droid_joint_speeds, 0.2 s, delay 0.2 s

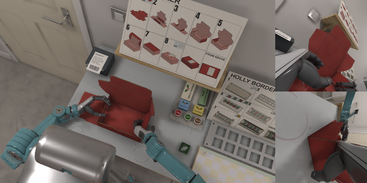R joints 39 46 -74 125 15 -45 -26, 406 -85 888, 71 -4 -70, -6 99 -12, 57, tips 15 17 125, 25 96 125, 4 80 126. L joints -12 26 -9 103 128 -37 -30, 378 127 935, 8 -99 -10, -98 -6 -19, 43, tips 20 -20 125, 21 -76 125, 5 -79 125. Torso joints 360. Base. Camera 23 -215 2281, 35 17 -92, 44 -90 0

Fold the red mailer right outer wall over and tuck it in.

[0.09, -0.12, -0.07, -0.07, -0.15, -0.23, -0.17, 0.47, 0.000, 0.000, 0.000, -0.006, -0.058, 0.005, 0.000, 0.000, 0.000, 0.00, 0.00, 0.00, 0.00, 0.00, 0.00, 0.00, 0.53, 0.000, 0.000, 0.000, 0.000, 0.000, 0.000, 0.000, 0.000, 0.000, -0.001, 0.000, 0.000, 0.00]
